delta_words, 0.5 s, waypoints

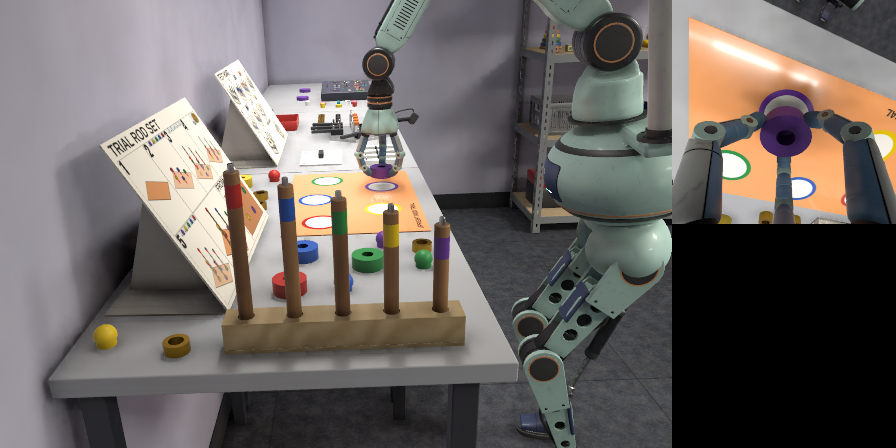R 94 389 1396, 0 100 -1, -17 -1 -99, 47, tips 0 -31 146, 28 17 146, -26 15 146. Base. Camera 433, -1 35 94, 100 4 0

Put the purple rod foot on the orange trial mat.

R down 5 tipaway 0 close 15t500522491i473483486m526485487 B500500500
